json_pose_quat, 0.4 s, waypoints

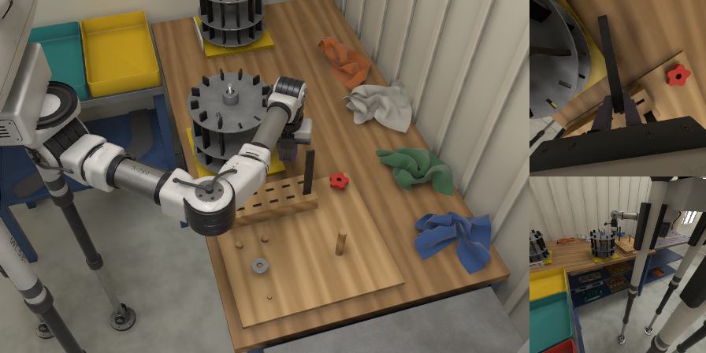R 732 141 931, 1 4 -100, 99 -15 0, 20. Base. Camera 615 -806 1987, 4 64 -77, 100 -7 0
{"arm": {"position": [0.732, 0.141, 0.931], "rotation": [0.013, -0.759, -0.651, -0.017], "gripper": 0.020}, "base": [0.000, 0.000, 0.000]}

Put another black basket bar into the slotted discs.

{"arm": {"position": [0.744, 0.218, 1.018], "rotation": [0.000, -0.759, -0.651, -0.001], "gripper": 0.017}}
